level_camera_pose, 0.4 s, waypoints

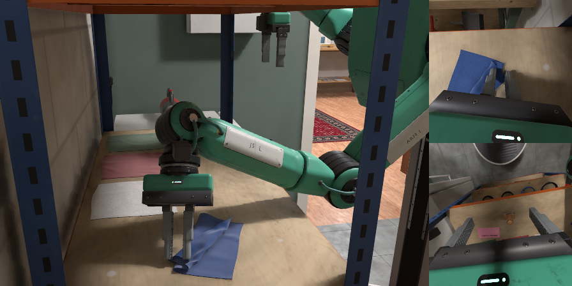R 157 105 1057, 0 100 0, 18 0 -98, 110. L -58 350 526, 0 84 -55, -100 3 5, 18. Camera 367, 0 31 95, 100 0 0
R539526514500600500518500402110 L485587382500584445400503505018

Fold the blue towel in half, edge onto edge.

L486588382500584446400503505011
